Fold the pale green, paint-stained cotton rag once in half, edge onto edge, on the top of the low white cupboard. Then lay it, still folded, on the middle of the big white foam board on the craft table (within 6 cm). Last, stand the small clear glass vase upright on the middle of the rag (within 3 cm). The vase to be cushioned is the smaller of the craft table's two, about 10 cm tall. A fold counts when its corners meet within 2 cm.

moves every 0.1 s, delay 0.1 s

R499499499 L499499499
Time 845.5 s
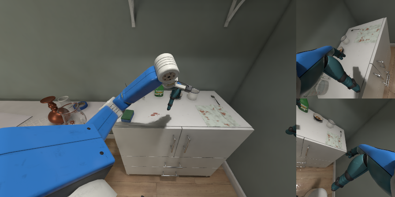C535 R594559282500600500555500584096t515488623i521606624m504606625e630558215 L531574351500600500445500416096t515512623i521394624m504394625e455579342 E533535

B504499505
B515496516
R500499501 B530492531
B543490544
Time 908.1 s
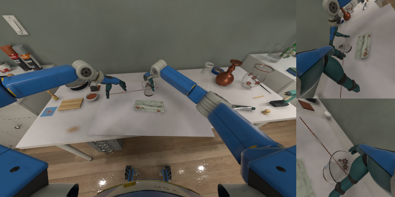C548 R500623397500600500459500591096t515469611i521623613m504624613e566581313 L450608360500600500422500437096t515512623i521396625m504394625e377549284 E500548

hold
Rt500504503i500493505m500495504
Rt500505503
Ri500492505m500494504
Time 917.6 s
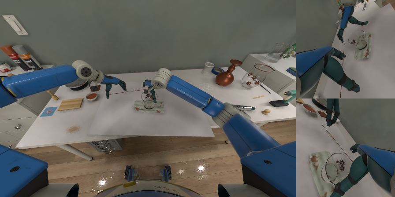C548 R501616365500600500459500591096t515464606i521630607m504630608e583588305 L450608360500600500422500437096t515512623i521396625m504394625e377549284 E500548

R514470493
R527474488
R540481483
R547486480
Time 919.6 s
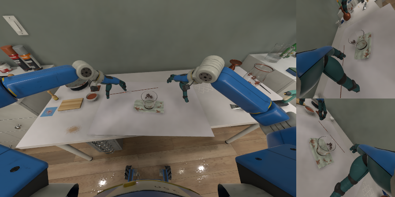C548 R538596349500600500459500591096t515464606i521630607m504630608e614578286 L450608360500600500422500437096t515512623i521396625m504394625e377549284 E500548

hold
hold
hold
hold
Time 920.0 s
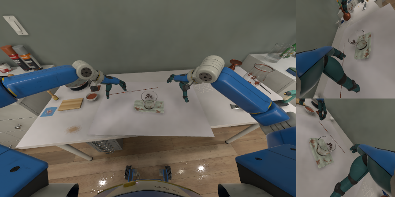C548 R538596349500600500459500591096t515464606i521630607m504630608e614578286 L450608360500600500422500437096t515512623i521396625m504394625e377549284 E500548

done
